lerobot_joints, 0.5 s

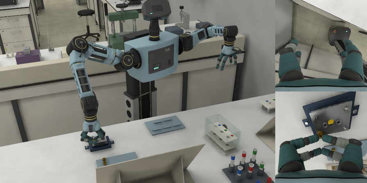R joints 29 126 -71 116 -74 39 114, 254 -563 50, 11 -7 -99, 55 84 0, 5, tips 19 -12 108, 19 10 109, -19 6 107, -19 -5 107. L joints 97 110 -77 134 -78 106 -64, 280 402 211, 0 0 -100, 0 -100 0, 112, tips 19 66 131, 19 -66 131, -19 -66 131, -19 66 131. Torso joints 756. Base. Camera 1361 -1053 988, -72 50 -48, 59 81 -4
{"right_j1.pos": 28.5, "right_j2.pos": 126.1, "right_j3.pos": -71.1, "right_j4.pos": 115.6, "right_j5.pos": -74.5, "right_j6.pos": 39.1, "right_j7.pos": 114.1, "right_grip.pos": 4, "right_thumb_x.pos": 18.6, "right_thumb_y.pos": -11.5, "right_thumb_z.pos": 108.4, "right_index_x.pos": 18.6, "right_index_y.pos": 9.5, "right_index_z.pos": 108.7, "right_middle_x.pos": -18.6, "right_middle_y.pos": 6.2, "right_middle_z.pos": 107.2, "right_ring_x.pos": -18.6, "right_ring_y.pos": -5.2, "right_ring_z.pos": 107.4, "left_j1.pos": 97.1, "left_j2.pos": 109.6, "left_j3.pos": -76.9, "left_j4.pos": 133.9, "left_j5.pos": -77.7, "left_j6.pos": 105.9, "left_j7.pos": -64.2, "left_grip.pos": 100, "left_thumb_x.pos": 18.6, "left_thumb_y.pos": 66.1, "left_thumb_z.pos": 131.0, "left_index_x.pos": 18.6, "left_index_y.pos": -66.1, "left_index_z.pos": 131.0, "left_middle_x.pos": -18.6, "left_middle_y.pos": -66.1, "left_middle_z.pos": 131.0, "left_ring_x.pos": -18.6, "left_ring_y.pos": 66.1, "left_ring_z.pos": 131.0, "t1.pos": 756.3, "forward.pos": 0.0, "left.pos": 0.0, "turn_left.pos": 0.0}

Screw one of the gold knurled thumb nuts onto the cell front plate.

{"right_j1.pos": 18.7, "right_j2.pos": 128.0, "right_j3.pos": -65.9, "right_j4.pos": 116.2, "right_j5.pos": -76.3, "right_j6.pos": 37.9, "right_j7.pos": 158.1, "right_grip.pos": 9, "right_thumb_x.pos": 18.6, "right_thumb_y.pos": -15.3, "right_thumb_z.pos": 108.4, "right_index_x.pos": 18.6, "right_index_y.pos": 12.8, "right_index_z.pos": 108.7, "right_middle_x.pos": -18.6, "right_middle_y.pos": 9.4, "right_middle_z.pos": 107.3, "right_ring_x.pos": -18.6, "right_ring_y.pos": -8.4, "right_ring_z.pos": 107.5, "left_j1.pos": 97.1, "left_j2.pos": 109.6, "left_j3.pos": -76.9, "left_j4.pos": 134.0, "left_j5.pos": -77.7, "left_j6.pos": 105.9, "left_j7.pos": -64.2, "left_grip.pos": 100, "left_thumb_x.pos": 18.6, "left_thumb_y.pos": 66.1, "left_thumb_z.pos": 131.0, "left_index_x.pos": 18.6, "left_index_y.pos": -66.1, "left_index_z.pos": 131.0, "left_middle_x.pos": -18.6, "left_middle_y.pos": -66.1, "left_middle_z.pos": 131.0, "left_ring_x.pos": -18.6, "left_ring_y.pos": 66.2, "left_ring_z.pos": 131.0, "t1.pos": 756.4, "forward.pos": -0.2, "left.pos": 0.0, "turn_left.pos": 0.0}
